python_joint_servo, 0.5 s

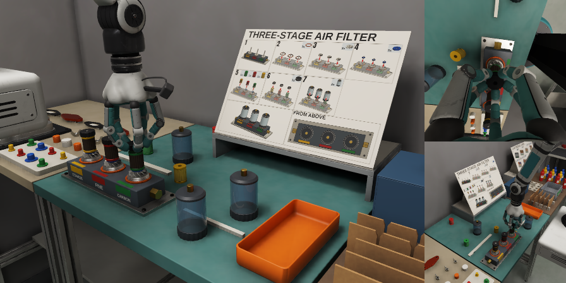R joints 2 17 142 0 21 -135, 382 -13 132, 0 0 -100, -68 73 0, 29, tips 0 -23 146, 21 -7 146, 13 18 146, -13 18 146, -22 -7 146. Torso joints 805. Base. Camera -79 -615 391, 72 61 -33, 64 -77 -3
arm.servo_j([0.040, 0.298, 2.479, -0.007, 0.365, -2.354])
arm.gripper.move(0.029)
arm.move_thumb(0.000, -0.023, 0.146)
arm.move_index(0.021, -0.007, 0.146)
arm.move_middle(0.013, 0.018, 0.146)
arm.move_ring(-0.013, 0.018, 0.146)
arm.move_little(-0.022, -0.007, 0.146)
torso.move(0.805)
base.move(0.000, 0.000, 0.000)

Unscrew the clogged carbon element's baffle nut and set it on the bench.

arm.servo_j([0.043, 0.288, 2.485, 0.006, 0.364, -2.858])
arm.gripper.move(0.014)
arm.move_thumb(0.000, -0.013, 0.141)
arm.move_index(0.006, -0.001, 0.138)
arm.move_middle(0.004, 0.005, 0.138)
arm.move_ring(-0.005, 0.005, 0.138)
arm.move_little(-0.008, -0.003, 0.139)
base.move(0.000, 0.000, 0.001)
